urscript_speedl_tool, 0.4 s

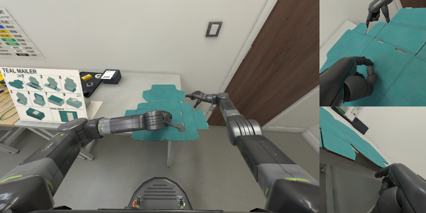R 230 584 573, -41 87 29, -71 -50 50, 71, tips 15 -12 123, 15 105 124, 6 43 74, -10 40 66, -22 39 60. L 31 525 323, 1 100 1, -35 2 -94, 0, tips 33 -78 95, 29 -111 121, 6 -40 64, -10 -38 59, -22 -37 55. Base. Camera 1384, 0 75 67, 100 0 0

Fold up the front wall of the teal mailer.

speedl(in_tool([0.008, 0.014, 0.007, 0.00, 0.00, 0.00]), a=5) # right
rq_move(65) # right
set_thumb([0.000, 0.000, 0.000]) # right
set_index([0.002, 0.001, -0.001]) # right
set_middle([0.000, 0.000, 0.000]) # right
set_ring([0.000, 0.000, 0.000]) # right
set_little([0.000, 0.000, 0.000]) # right
speedl(in_tool([0.000, -0.001, 0.000, 0.00, 0.00, 0.00]), a=5) # left
rq_move(255) # left
set_thumb([0.000, 0.000, 0.000]) # left
set_index([-0.001, 0.005, 0.000]) # left
set_middle([0.000, 0.000, 0.000]) # left
set_ring([0.000, 0.000, 0.000]) # left
set_little([0.000, 0.000, 0.000]) # left
set_base([0.000, 0.000, 0.000])
